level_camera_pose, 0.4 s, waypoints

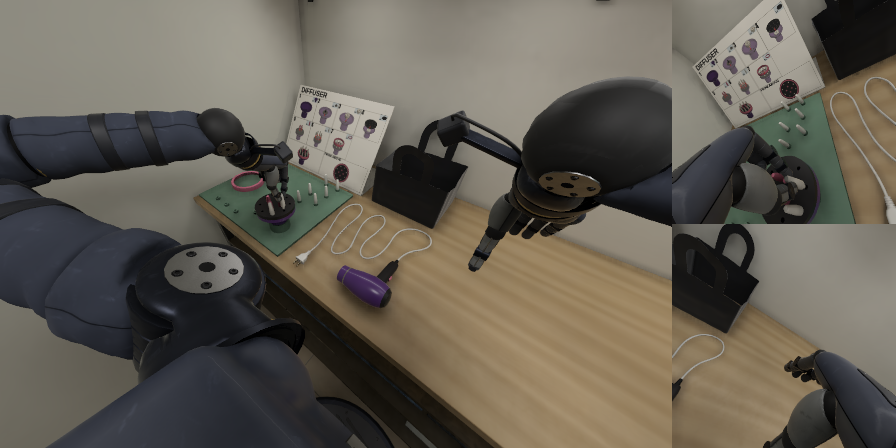R 242 261 227, 0 100 0, 76 0 65, 96, tips 15 -12 123, 21 106 124, 4 106 125, -13 107 122, -28 104 102. L -141 347 462, 0 100 0, -32 0 -95, 0, tips 16 -37 125, 17 -56 126, 6 -45 62, -10 -43 56, -22 -42 51. Base. Head 49 44. Camera 496, 0 70 71, 100 0 0
R560565307500600500576500565096t500500500i500500500m500500500r500500500l500500500 L465587365500600500468500405000t500500500i500500500m500500500r500500500l500500500 B500500500 E500500

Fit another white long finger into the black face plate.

L464588366t502491497i500508497l501501501
